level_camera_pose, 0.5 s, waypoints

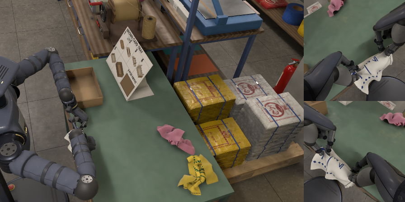R -216 1375 958, -39 92 8, 80 29 53, 0, tips 17 35 125, 21 51 126, 8 50 125, -10 42 56, -22 41 51. L -258 1375 1073, -23 92 -33, -95 -29 -14, 1, tips 15 -36 124, 26 -50 126, 6 -54 126, -10 -43 56, -22 -42 51. Base. Camera 2270, 8 72 69, 99 -11 0
R446844489461592508580529553000t500500500i500500500m500500500r500500500l500500500 L435844518477592467405471486001t500500500i500500500m500500500r500500500l500500500 B500500500

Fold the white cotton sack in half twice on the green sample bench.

R459847495471595512582519554000t501526490i498485494m497490494 L449846524486595472403481485000t503477491i494513494m500512493
